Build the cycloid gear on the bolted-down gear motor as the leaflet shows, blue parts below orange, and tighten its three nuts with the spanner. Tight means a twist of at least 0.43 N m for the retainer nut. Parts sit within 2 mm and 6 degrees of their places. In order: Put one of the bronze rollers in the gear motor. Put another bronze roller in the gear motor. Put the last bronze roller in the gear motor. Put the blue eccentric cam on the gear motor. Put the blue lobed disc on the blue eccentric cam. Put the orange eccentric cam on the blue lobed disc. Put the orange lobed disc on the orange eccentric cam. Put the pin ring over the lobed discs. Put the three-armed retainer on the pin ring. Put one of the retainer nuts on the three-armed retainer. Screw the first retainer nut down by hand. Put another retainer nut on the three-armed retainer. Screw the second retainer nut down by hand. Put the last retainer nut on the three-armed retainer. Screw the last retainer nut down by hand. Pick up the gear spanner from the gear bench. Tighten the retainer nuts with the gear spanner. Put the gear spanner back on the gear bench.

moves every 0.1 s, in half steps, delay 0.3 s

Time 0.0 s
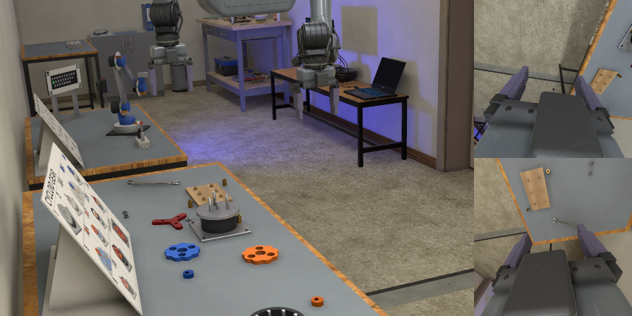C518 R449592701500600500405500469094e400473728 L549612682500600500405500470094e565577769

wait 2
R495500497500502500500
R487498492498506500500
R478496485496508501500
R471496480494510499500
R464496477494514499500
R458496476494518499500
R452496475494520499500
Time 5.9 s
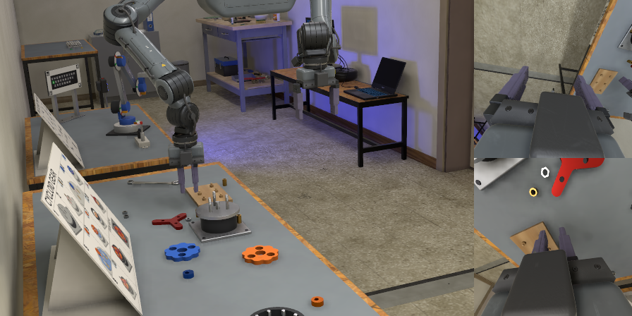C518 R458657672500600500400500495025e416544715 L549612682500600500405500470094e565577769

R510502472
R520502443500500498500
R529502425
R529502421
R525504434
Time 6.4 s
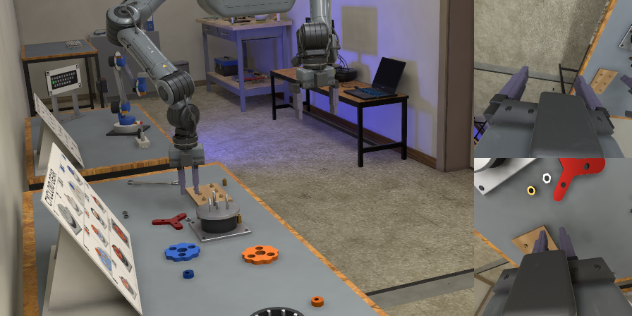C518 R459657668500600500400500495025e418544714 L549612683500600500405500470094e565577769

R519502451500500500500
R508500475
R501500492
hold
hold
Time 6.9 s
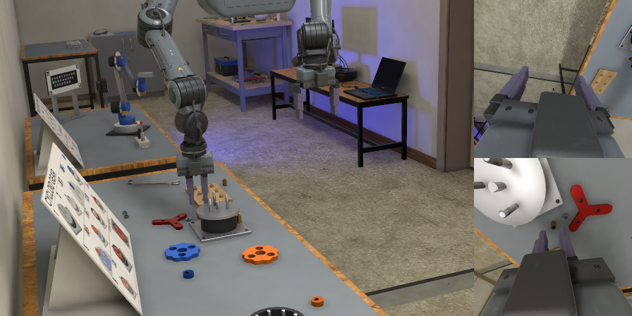C518 R466658651501600500400501495025e440547708 L549612682500600500405500470094e565577769

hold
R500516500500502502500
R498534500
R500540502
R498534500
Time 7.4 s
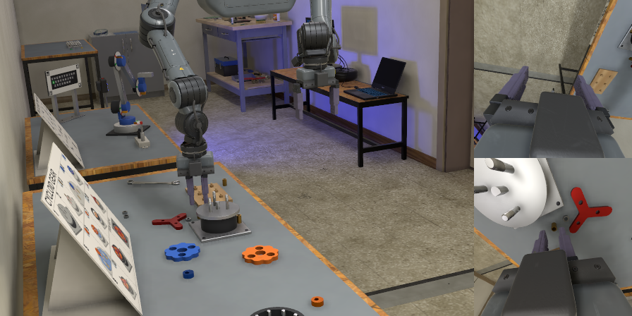C518 R465658650501600500400500495025e442547707 L549612682500600500405500470094e565577769

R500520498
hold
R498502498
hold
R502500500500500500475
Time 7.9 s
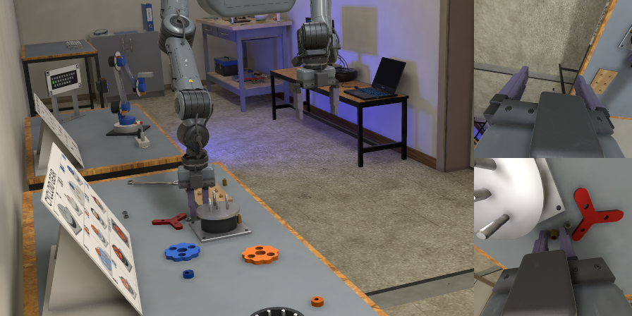C518 R465666650500600500400500496025e455553710 L549612683500600500405500470094e565577769

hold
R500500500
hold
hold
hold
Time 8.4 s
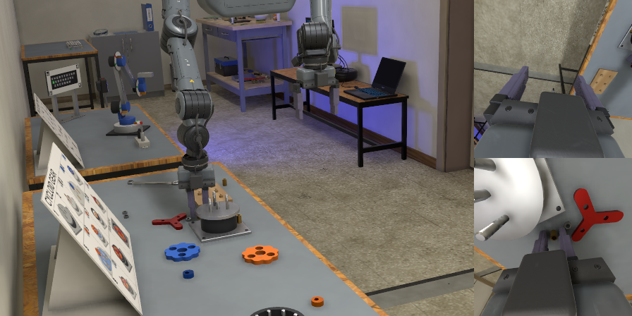C518 R465666650500600500400500496025e456554710 L549612682500600500405500470094e565577769

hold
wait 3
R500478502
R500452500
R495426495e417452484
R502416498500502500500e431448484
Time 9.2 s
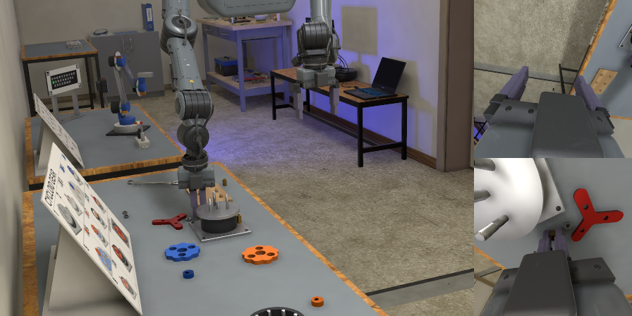C518 R465666651500600500400500496011e456554710 L549612683500600500405500470094e565577769

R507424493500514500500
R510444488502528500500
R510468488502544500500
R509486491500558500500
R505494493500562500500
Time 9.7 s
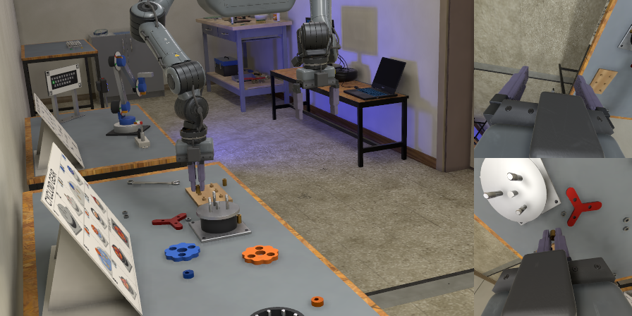C518 R466647649500600499400500503011e436542706 L549612682500600500405500470094e565577769

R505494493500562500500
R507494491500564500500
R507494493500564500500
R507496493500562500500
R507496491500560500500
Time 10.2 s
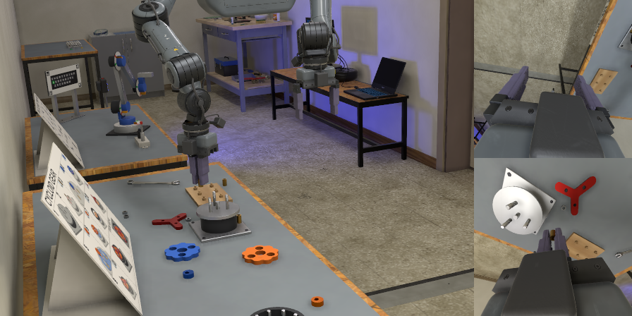C518 R468643646500600500417500556011e439543706 L549612682500600500405500470094e565577769

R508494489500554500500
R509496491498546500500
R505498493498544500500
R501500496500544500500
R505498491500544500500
